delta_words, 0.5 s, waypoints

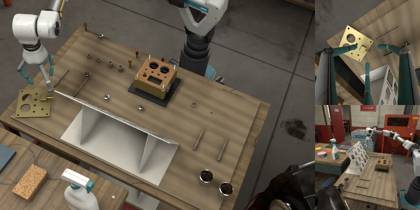R -371 1139 860, 0 100 -1, 100 0 9, 76, tips 0 -44 199, 39 22 200, -39 22 200. Base. Camera 1250, 5 83 56, 100 -7 0

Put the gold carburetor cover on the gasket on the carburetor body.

R left 26 down 61 near 55 tipaway 1 cw 42 open 15t500491500i507505500m493505500 B500500500
